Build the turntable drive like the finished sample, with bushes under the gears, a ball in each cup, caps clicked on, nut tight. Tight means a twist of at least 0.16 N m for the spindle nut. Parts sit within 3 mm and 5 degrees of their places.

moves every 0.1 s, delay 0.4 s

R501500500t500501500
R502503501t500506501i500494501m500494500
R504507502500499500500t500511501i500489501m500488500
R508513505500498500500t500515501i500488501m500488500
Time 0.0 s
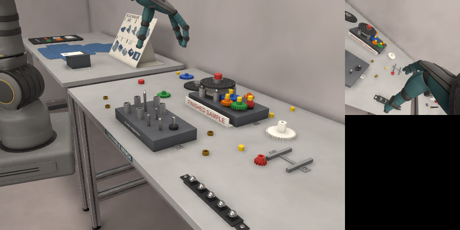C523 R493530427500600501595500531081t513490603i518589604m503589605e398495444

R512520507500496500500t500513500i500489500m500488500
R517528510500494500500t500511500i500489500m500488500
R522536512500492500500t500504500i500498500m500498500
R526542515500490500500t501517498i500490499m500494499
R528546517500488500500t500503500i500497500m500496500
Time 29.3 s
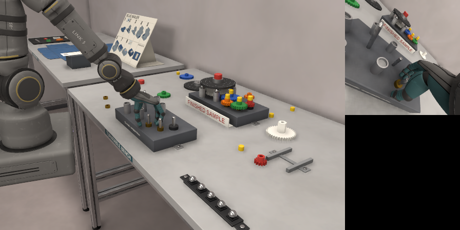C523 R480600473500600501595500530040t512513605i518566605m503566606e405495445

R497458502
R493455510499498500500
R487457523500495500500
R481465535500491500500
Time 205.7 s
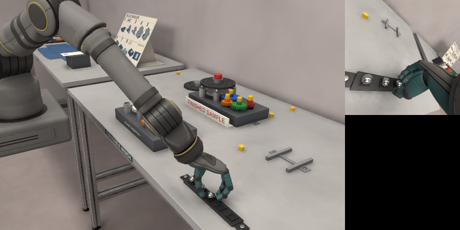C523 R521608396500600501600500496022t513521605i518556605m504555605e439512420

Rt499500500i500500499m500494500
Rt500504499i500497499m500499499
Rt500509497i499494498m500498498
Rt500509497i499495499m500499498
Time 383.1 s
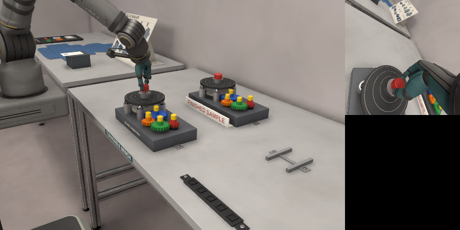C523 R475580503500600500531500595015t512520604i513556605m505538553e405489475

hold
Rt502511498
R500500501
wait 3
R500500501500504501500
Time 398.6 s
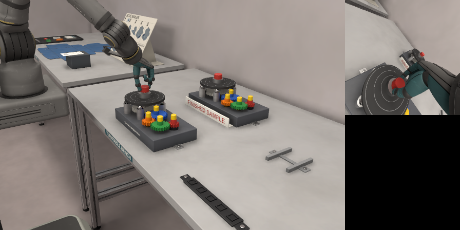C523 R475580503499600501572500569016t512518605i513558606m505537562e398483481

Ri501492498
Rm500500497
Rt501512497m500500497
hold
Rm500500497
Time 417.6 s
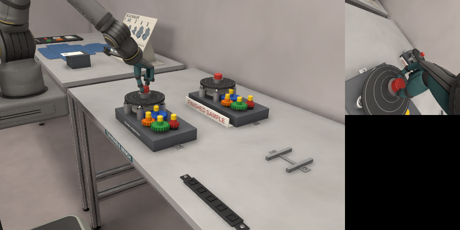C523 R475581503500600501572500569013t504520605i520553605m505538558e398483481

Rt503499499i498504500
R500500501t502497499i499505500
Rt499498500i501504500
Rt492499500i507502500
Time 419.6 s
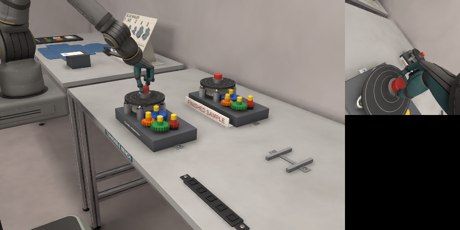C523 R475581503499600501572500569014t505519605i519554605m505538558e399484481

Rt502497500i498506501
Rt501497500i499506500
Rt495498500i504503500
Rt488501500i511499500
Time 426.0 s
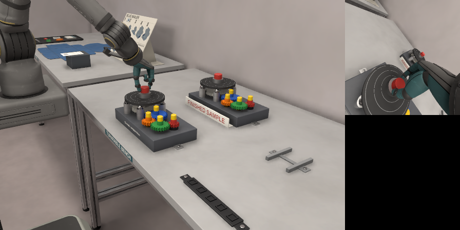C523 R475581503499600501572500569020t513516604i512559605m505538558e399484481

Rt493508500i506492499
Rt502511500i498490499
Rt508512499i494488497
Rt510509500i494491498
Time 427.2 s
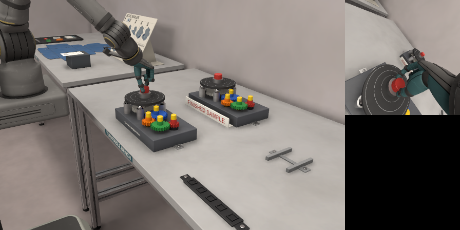C523 R475581503500600501572500569011t502521605i522552605m505538558e399484481

Rt505501499i497501500
Rt503499500i498504501
R500500501t502497500i499505501
Rt499498500i501504500
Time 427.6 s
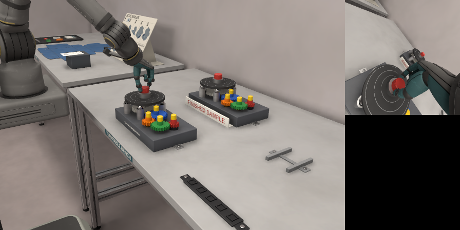C523 R475581503500600501572500569015t511519605i514556605m505538558e399484481

Rt492499500i507501500
Rt486503500i513497500
Rt485506500i515494500
Rt491508500i510493499
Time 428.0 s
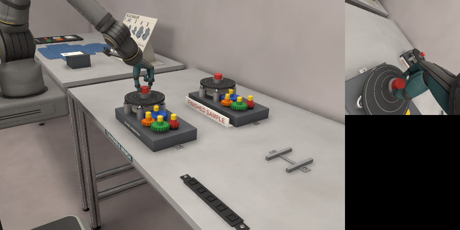C523 R475581503499600501572500569020t513516605i512560606m505538558e399484481

Rt499510500i501491499
Rt506512499i495489497
Rt509513499i493489497
Rt510509500i495493498
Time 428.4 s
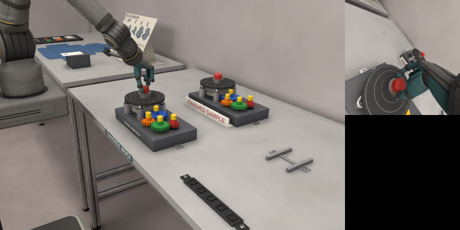C523 R475581503499600501572500569014t498520605i528556606m505538558e399484481

Rt510508499
Rt511508499i495494498
Rt511508498i494494497
Rt512509498i493494497
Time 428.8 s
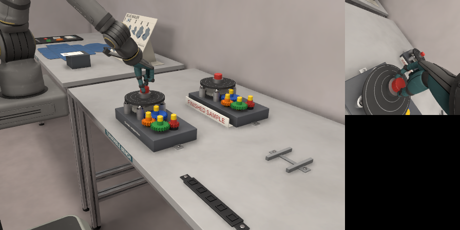C523 R475581503499600501572500569008t499524605i525550605m505538558e399484481

Rt512510498i493493497
Rt511511497i494492497
Rt510512497
Rt508513497i498491498
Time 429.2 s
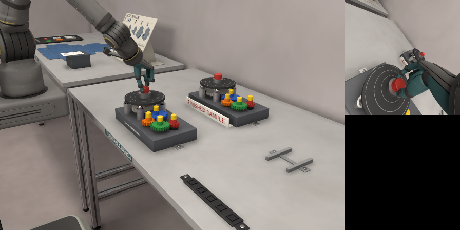C523 R475581503499600501572500569013t504520605i520553605m505538558e399484481

Rt504500499i498503500
Rt503497499i499505500
Rt501497500i500505500
Rt495498500i505503500
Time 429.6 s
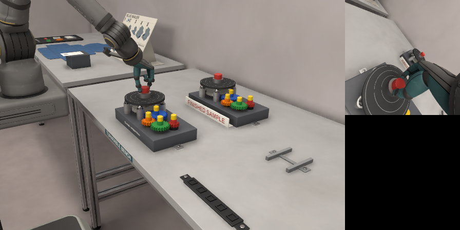C523 R475581503500600501572500569016t512518605i513555605m505538558e399484480

Rt488501500i511499500
Rt484505500i514495500
Rt487508500i511493500
Rt495509500i505492499
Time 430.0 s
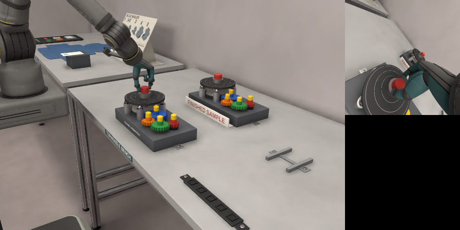C523 R475581503499600501572500569021t513515605i513561605m505538558e399484481

Rt504511500i498490499
Rt508512499i494488497
Rt510509500i494492498
hold
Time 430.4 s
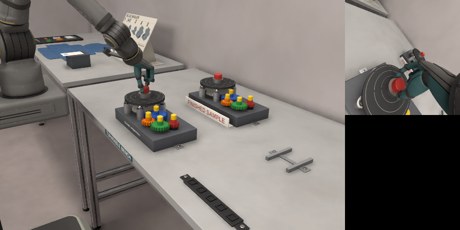C523 R475581503499600501572500569012t497521605i528554605m505538558e399484481

Rt511508499i495494497
Ri494494497
Rt512509498i494494497
Rt512510498i493493498
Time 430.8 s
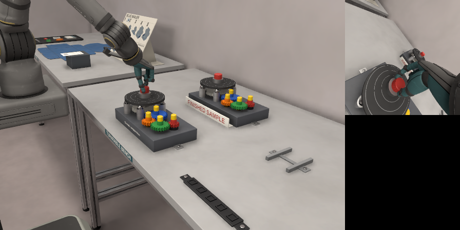C523 R475581503500600501572500569008t500523605i525550605m505538558e399484481

Rt512511497i494493497
Rt511512497i495492497
Rt510513497
Rt505501499i498501500
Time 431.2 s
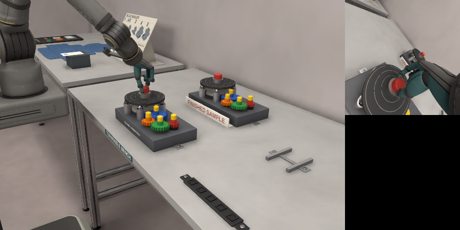C523 R475581503499600501572500569013t505520605i519554605m505538558e399484481

Rt503498499i498504500
Rt502497499i499505500
Rt498498500i502504500
Rt491500500i508501500
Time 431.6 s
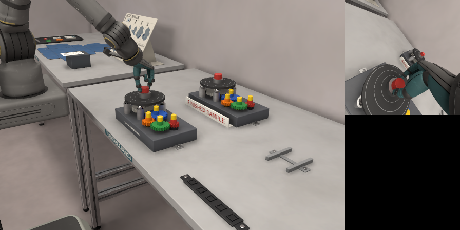C523 R475581503500600501572500569016t512518605i513556605m505538558e399484481

Rt485504500i513497500
Rt485506500i514494500
Rt492508500i508492500
Rt500510500i500490499
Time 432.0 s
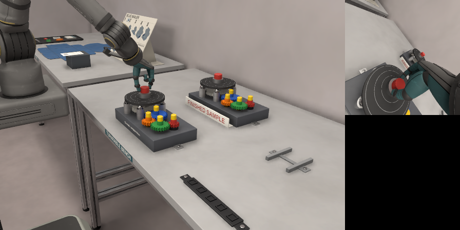C523 R475581503499600501572500569021t511516605i515561605m505538558e399484481

Rt507512500i494488498
Rt509512499i494489497
Rt510508500i496493498
R501501501t510508499i495494497
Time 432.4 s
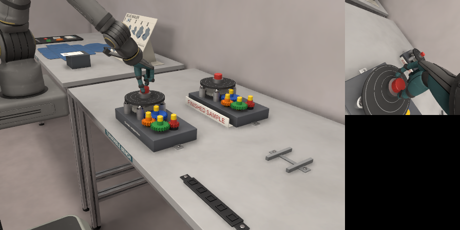C523 R475581503499600501572500569010t497522605i527553605m505538558e399484481

Rt511508499
Rt512509498i494494497
Rt512509498i494494497
Rt512510498i493493498
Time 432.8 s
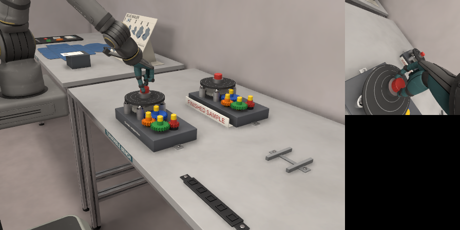C523 R475581503500600501572500569008t500523605i525550605m505538558e399484481

Rt512511497i494492497
Ri495491497
Rt508513497i498491497
R500500500t503499500i498503500
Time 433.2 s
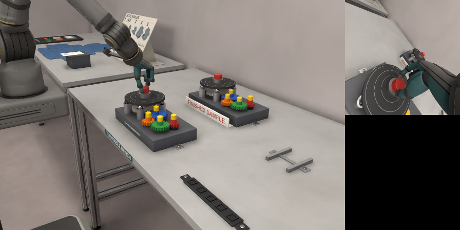C523 R475581503500600501572500569014t506519605i518554605m505538558e399484481

Rt502497500i499506500
Rt500497500i500505500
Rt494499500i506503500
Rt487502500i512498500
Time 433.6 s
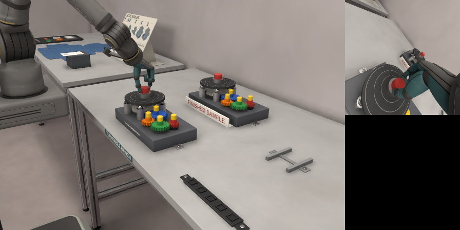C523 R475581503500600501572500569016t513518605i512556605m505538558e399484480

Rt485506500i515495500
Rt489507500i511493500
Rt497509500i503492500
Rt505512499i496489498
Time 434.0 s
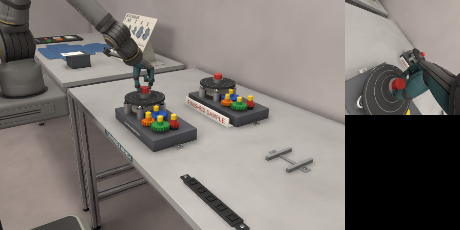C523 R475581503499600501572500569021t508516605i518560605m505538558e399484480

Rt508513499i493488497
Rt510509500i495492498
Ri495493498
Rt511508499
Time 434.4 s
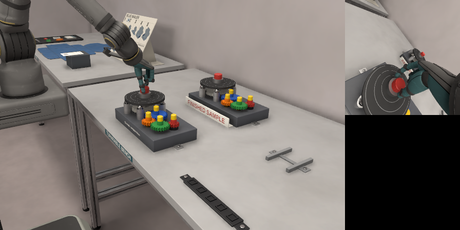C523 R475581503499600501572500569008t498523605i526551605m505538558e399484480

Rt511508498i494494497
Rt512509498i494494497
Rt512510498i493493497
Rt512511497i494492497
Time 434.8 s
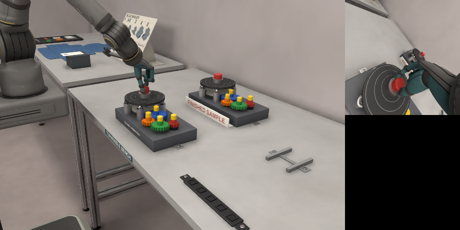C523 R475581503499600501572500569009t500523605i524551605m505538558e399484480

Ri495491497
Rt509513497
Rt504500499i497502500
Rt503497499i498505500
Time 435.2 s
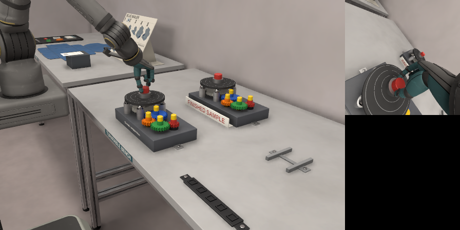C523 R475581503500600501572500569015t508519605i517555605m505538558e399484480

R500500501t502497500i499505500
Rt497498500i504503500
Rt489501500i510500500
Rt484505500i514496500
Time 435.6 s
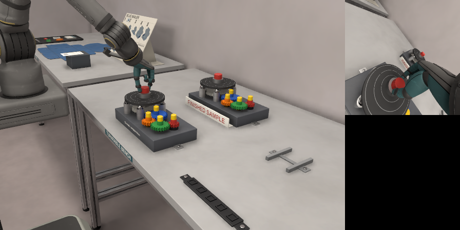C523 R475581503500600501572500569018t513517605i512558605m505538558e399484480

Rt486507500i513494500
Rt493508500i506492500
Rt503511500i499490499
Rt508512499i494488497
